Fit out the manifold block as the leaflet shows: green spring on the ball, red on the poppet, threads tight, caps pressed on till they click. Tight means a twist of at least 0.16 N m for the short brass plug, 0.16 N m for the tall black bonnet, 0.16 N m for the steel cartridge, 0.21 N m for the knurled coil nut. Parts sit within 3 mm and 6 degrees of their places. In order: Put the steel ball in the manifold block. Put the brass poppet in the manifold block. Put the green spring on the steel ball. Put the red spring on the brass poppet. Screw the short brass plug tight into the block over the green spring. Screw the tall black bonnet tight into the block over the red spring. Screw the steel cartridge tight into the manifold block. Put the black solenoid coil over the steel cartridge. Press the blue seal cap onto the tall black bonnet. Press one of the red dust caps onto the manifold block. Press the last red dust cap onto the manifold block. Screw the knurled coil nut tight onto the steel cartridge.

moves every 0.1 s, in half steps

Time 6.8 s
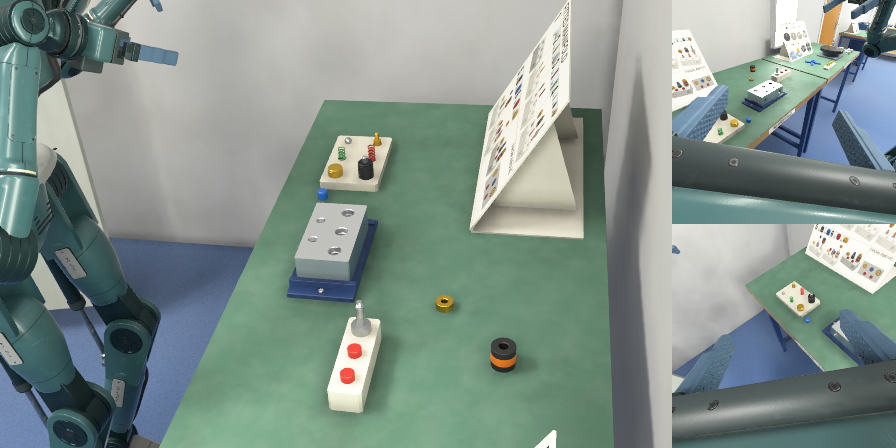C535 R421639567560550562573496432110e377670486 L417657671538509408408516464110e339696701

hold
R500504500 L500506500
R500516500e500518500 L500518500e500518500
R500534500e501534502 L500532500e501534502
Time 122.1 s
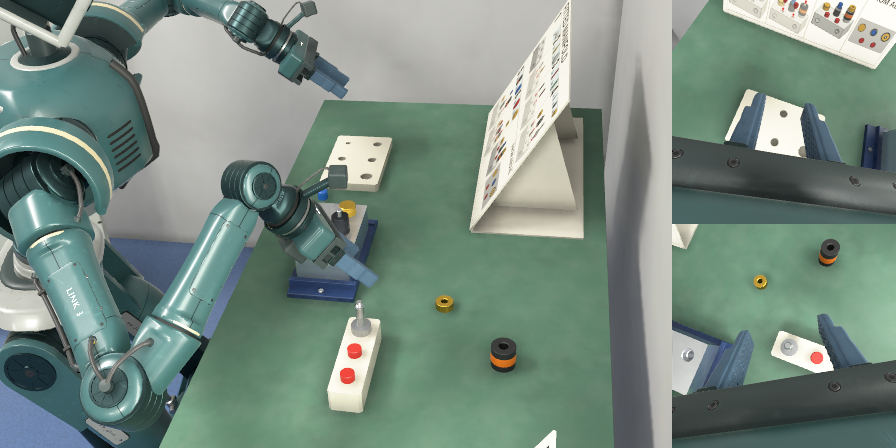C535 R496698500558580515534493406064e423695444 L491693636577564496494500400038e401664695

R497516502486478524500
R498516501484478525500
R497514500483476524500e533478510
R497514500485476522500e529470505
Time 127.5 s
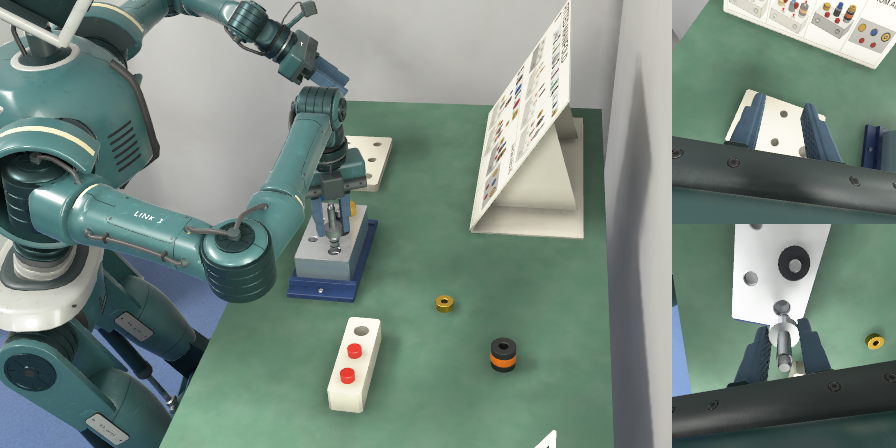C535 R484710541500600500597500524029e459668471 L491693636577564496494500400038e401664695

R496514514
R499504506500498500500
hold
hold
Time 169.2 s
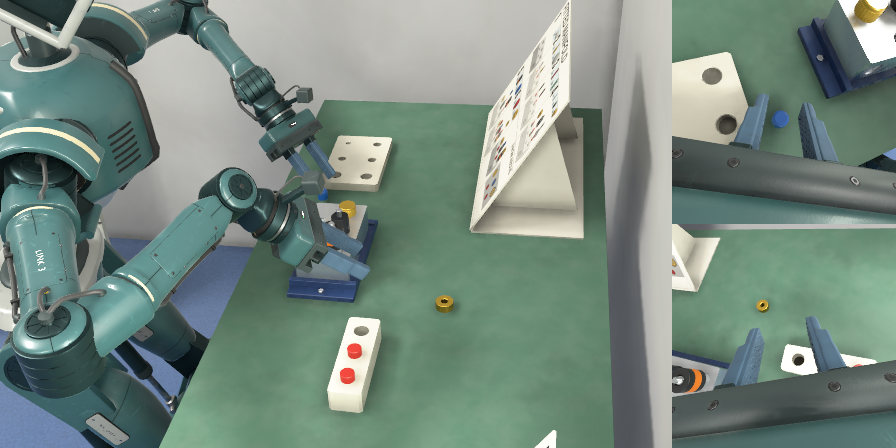C535 R497694500576565511515500401045e414664431 L480725604554569453434501425033e409672692

hold
R502500499 L500502500
hold
L500502500
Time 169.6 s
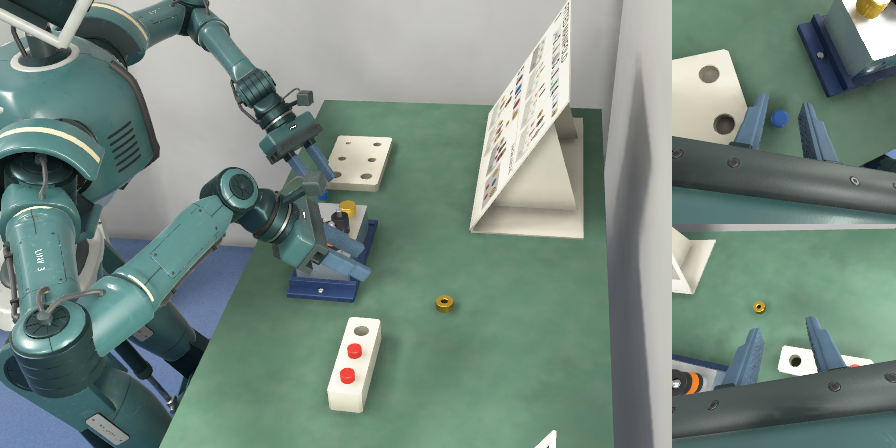C535 R497694499575565510514500401045e413664431 L480726604554569453434501425033e410673692

L500512500
L500524500
L500530500
L501526502499500498500
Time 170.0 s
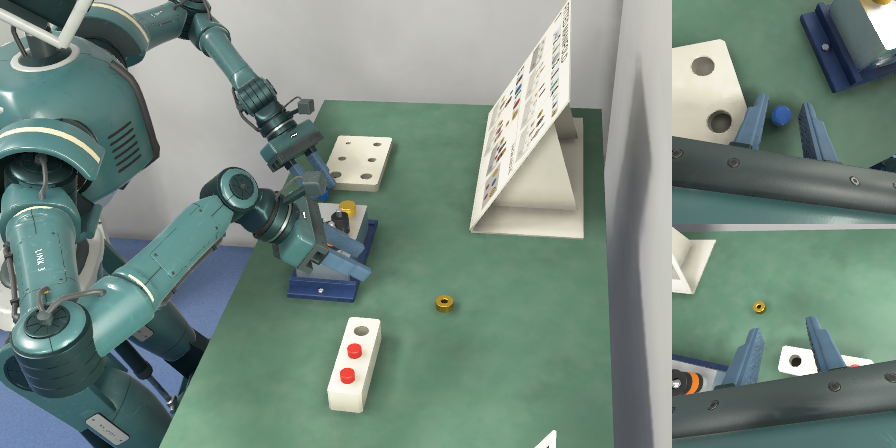C535 R497694499575565510514500401045e414664431 L480731604554569453434501425033e410675691

L500514500
L500504500
L500500500
L500500500500500500475
hold
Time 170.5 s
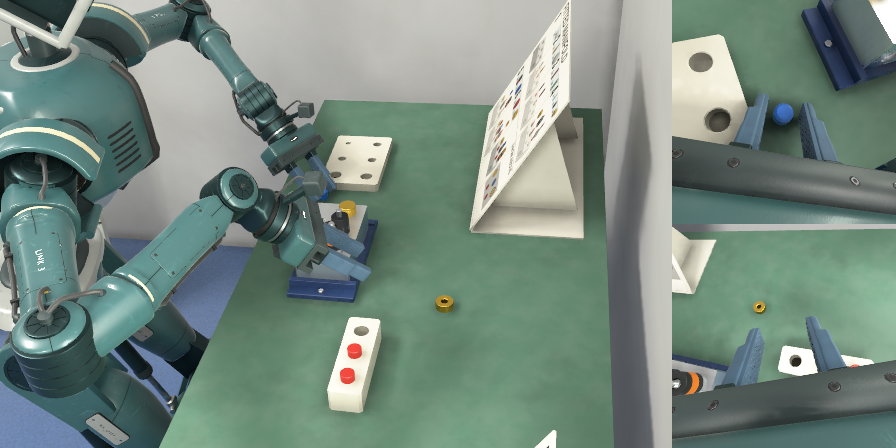C535 R497694499575565510514500401045e414664431 L480732604555569452434501425032e410676691

hold
hold
hold
hold
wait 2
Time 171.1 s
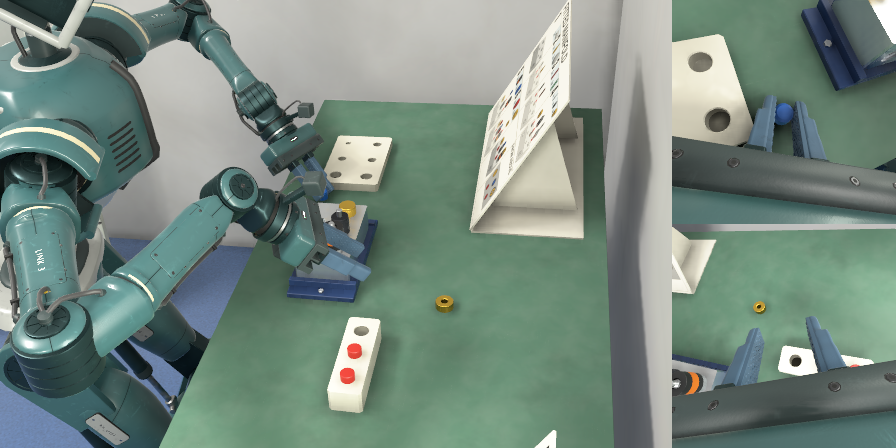C535 R497694499575565510514500401045e414664431 L480732604555569452434501425018e410676691

L502476499
L503450495
L505434481
L507434464
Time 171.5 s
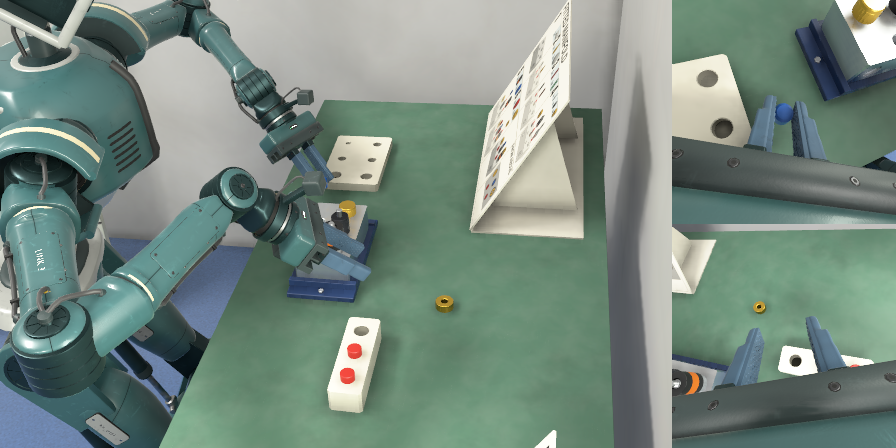C535 R497694499576565510514500401045e414664431 L480723602555569452434501425018e411673691

L513442439e561496474
L516452421e583504457
L519460408e595508443
L521464404
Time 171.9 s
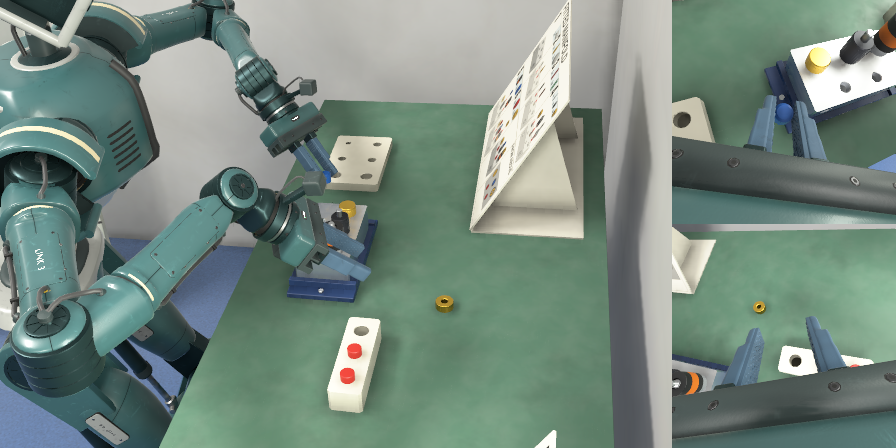C535 R497694499575565510514500401045e414664431 L483712586555569452433501425018e427674683

L521464404
L520466403
L518466404e577496413
L518470409e565490418
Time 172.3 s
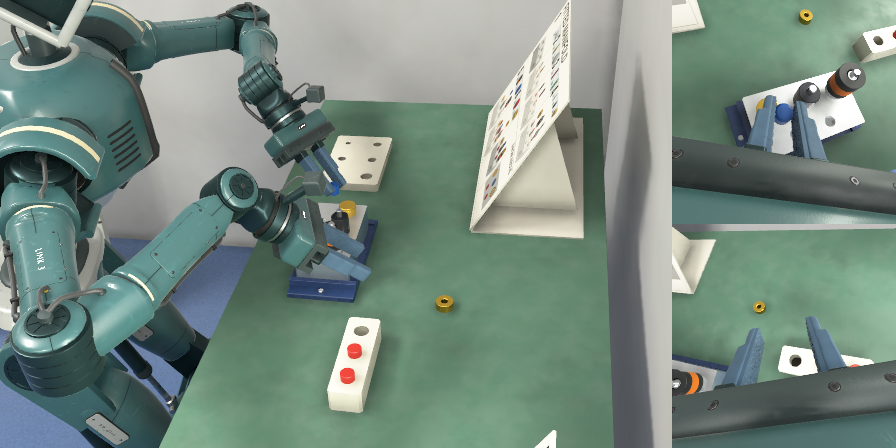C535 R497694499575565510514500401045e414664431 L487705565555569452434501425018e445675665

L512488434e543494438
L506506462
L503510485
hold
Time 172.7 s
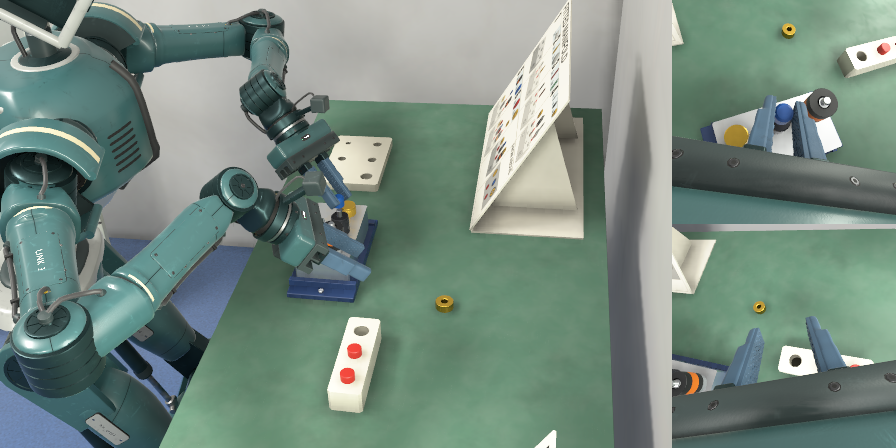C535 R497694499575565510514500401045e414664431 L489704555555569452434501425018e452675656

hold
hold
L500504500
L500506500
L500510500
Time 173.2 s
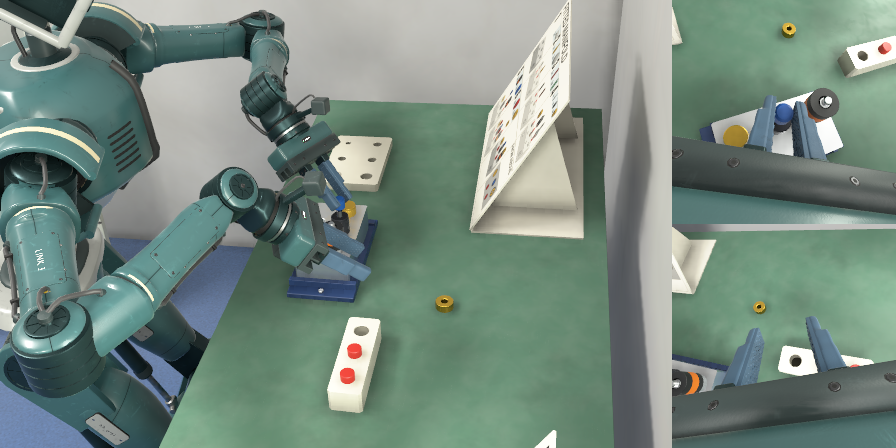C535 R497694499575565510514500401045e414664431 L489705555555569452434501425018e451675656

L500514500
L500516500
L500518500
L500520500
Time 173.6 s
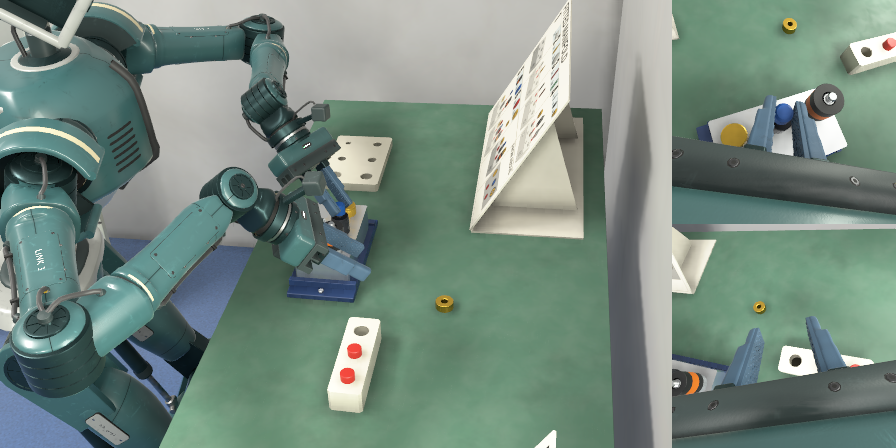C535 R497694499575565510514500401045e414664431 L489708555555569452434501425018e451677656

L500520500
hold
L500516500
hold
hold
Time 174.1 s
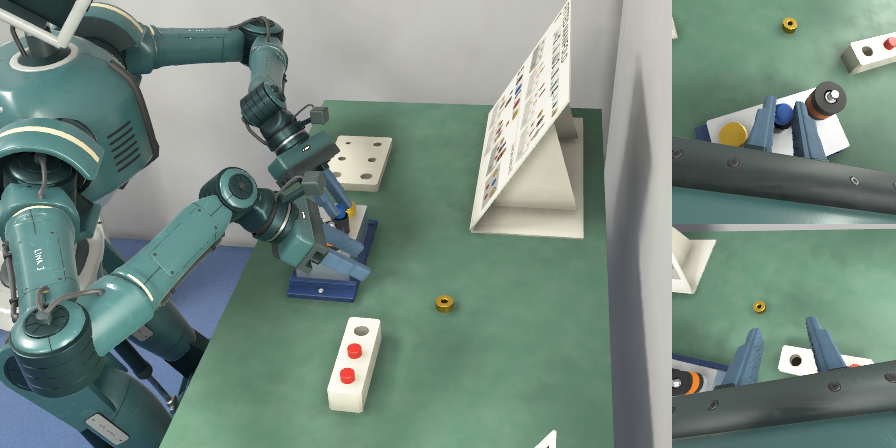C535 R497694499576565510514500401045e414664431 L489709555556568452434501425018e451678656

L500508500
L500502500
L500500500
L500498500
hold
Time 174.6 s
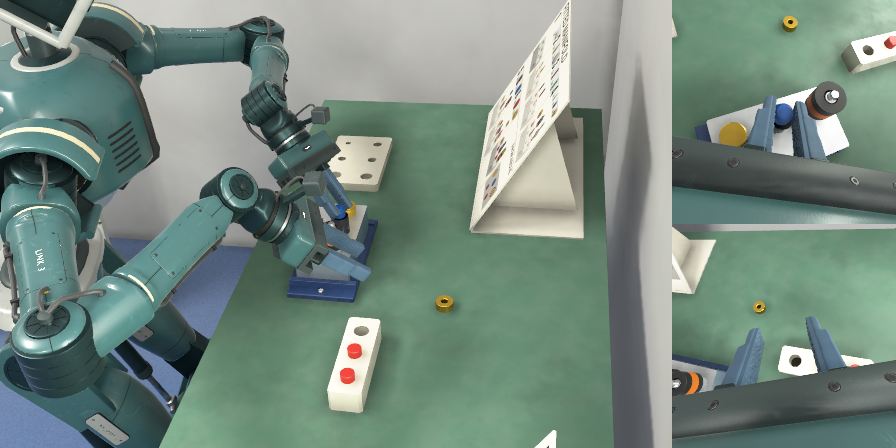C535 R497694499575565510514500401045e414664431 L489709555555569452434501425018e451678656

hold
hold
L500498500500500500514
L500498500500500500510
hold
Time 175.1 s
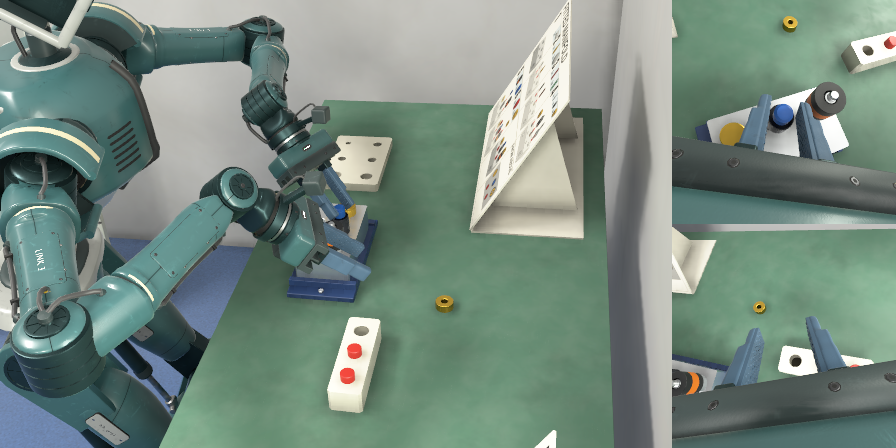C535 R497694499576565510514500401045e414664431 L489709555555569452434501425029e451678656

hold
hold
hold
R497520490500506500490 L501472504
R494540479500512503500 L502450516500496500500
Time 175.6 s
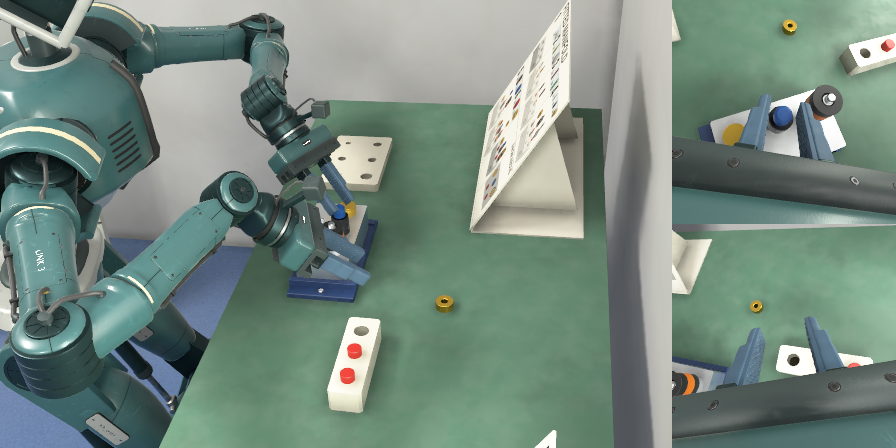C535 R497697498576565508511500401039e413664431 L489705556555569452434501425028e451677656

R490560467499518506500 L504454553500486497500
R489570460499522506500 L504474592500478497500e463478563
R489574460499522506500 L504486612499474498500
R490570465501520507500 L504488614499472498500
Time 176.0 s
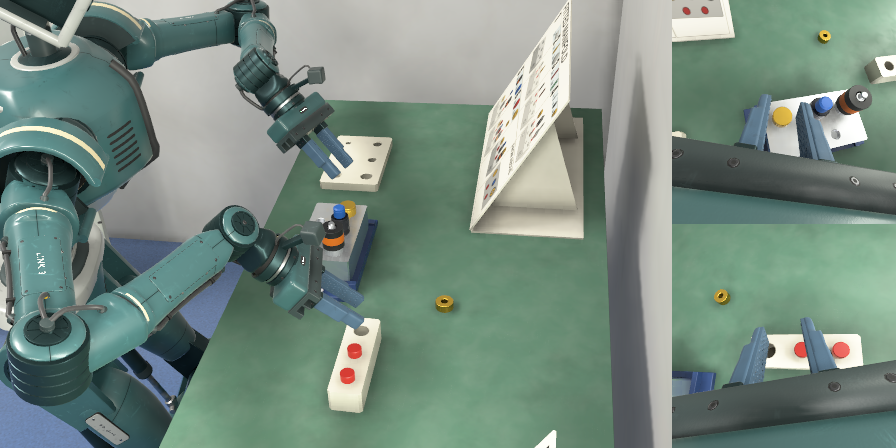C535 R494712490573568497496499400035e411667431 L490699575563567462447501415028e444672668

R493556478501514504500 L504490614499472498500
R495538491500506503500 L505490613500472497500
R499520498 L505490613500472497500e426480564
L504490614500472497500
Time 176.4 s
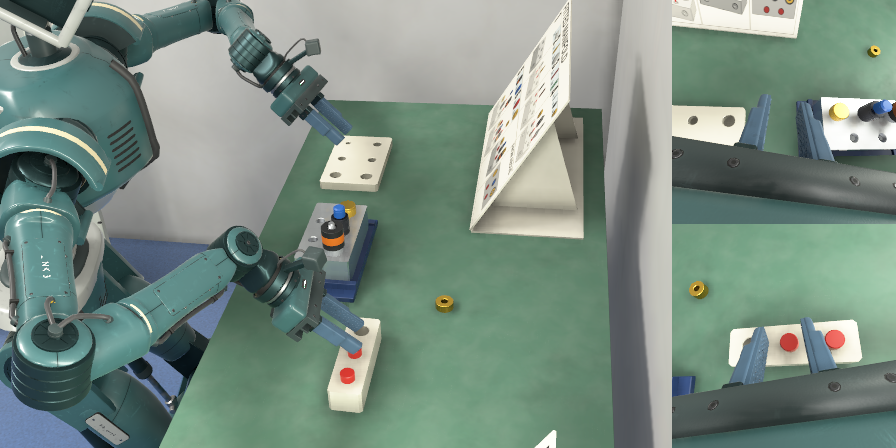C535 R494719488572570493491499400035e411669431 L491697600571566475466502406028e429670682

L502488616498472497500
L502490616499472498500
L504488614500472497500
L505490609500474497500
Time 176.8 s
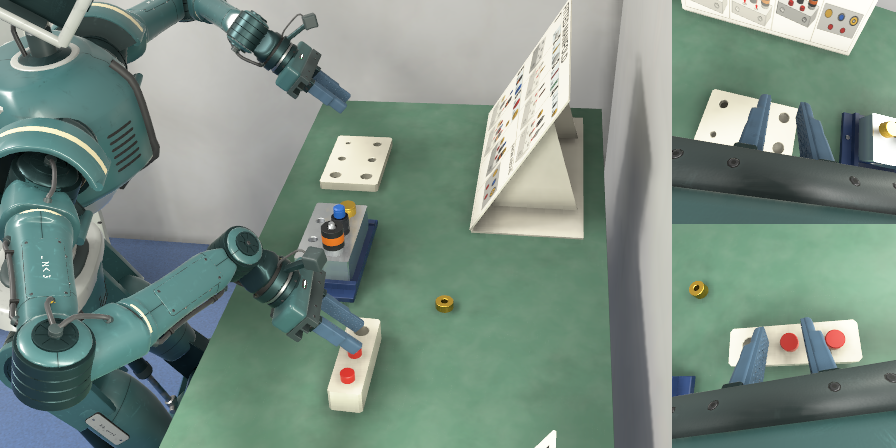C535 R494719488571570493491499400035e411669431 L491694625576564490486501401028e411666692

L503492587499480498500
L502494560499486498500
L501496530500492500500
hold
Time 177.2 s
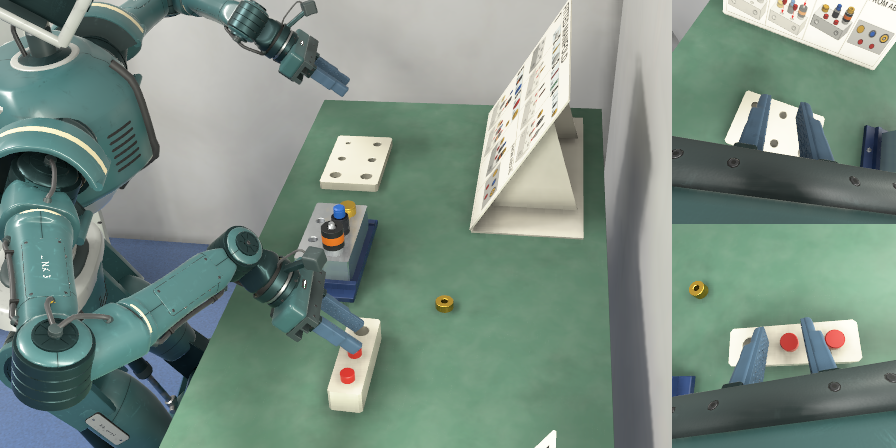C535 R493719488571570493491499400035e411669431 L492693636577564496494500400028e401664695

hold
hold
R500510500
R500522497e504498502
R500526497
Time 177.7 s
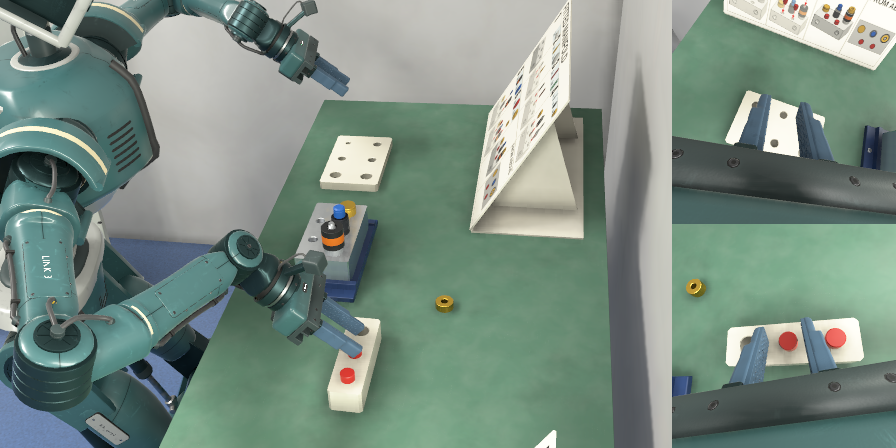C535 R493722487571570493491499400035e411669431 L492693636577564496495500400028e401664695

R500520500 L500502500
R498514501
hold
hold
